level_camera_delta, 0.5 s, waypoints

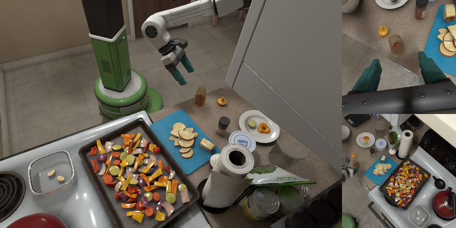R 94 610 677, 60 75 -27, -42 1 -91, 74. Camera 1682, 4 79 61, 100 -5 0

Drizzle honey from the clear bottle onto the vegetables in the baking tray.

R526523501497496496500
